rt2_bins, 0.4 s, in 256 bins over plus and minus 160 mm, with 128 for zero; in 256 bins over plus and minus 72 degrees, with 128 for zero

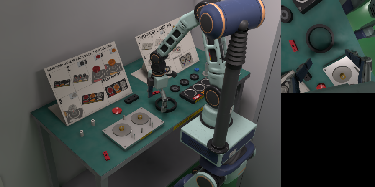R 355 51 932, 0 1 -100, -96 27 0, 126. Base. Camera -610 1094 2055, 58 -56 -60, -69 -72 1

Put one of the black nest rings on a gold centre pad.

0 126 82 114 128 128 122 16 128 128 128
